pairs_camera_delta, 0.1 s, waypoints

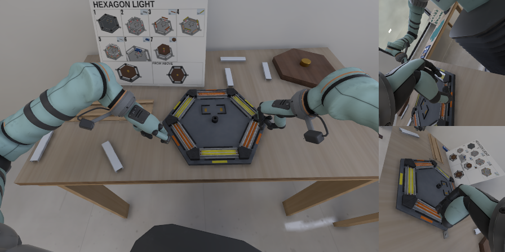R 203 3 487, 3 59 81, -73 -54 42, 0, tips 18 37 67, 15 40 105, 5 37 62. L -83 37 467, 20 55 81, -89 -24 39, 16, tips 14 -19 91, 14 -59 91, 6 -37 62. Base. Head 12 46. Camera 494, -3 -59 -81

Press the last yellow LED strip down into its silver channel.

R: position x=-8 y=+3 z=+1 rotation rx=-0.1 ry=-0.9 rz=-1.0 thumb thumb_x=+1 thumb_y=+1 thumb_z=+0 index index_x=+0 index_y=+0 index_z=+0 middle middle_x=+0 middle_y=-1 middle_z=+0 | L: position x=-12 y=+1 z=+1 rotation rx=-0.6 ry=-2.6 rz=-3.2 thumb thumb_x=+0 thumb_y=+0 thumb_z=+0 index index_x=+0 index_y=+0 index_z=+0 middle middle_x=+0 middle_y=+0 middle_z=-1 | base forward=+0 left=+0 turn_left=+0.0 | head pan=-0.7 tilt=+0.0
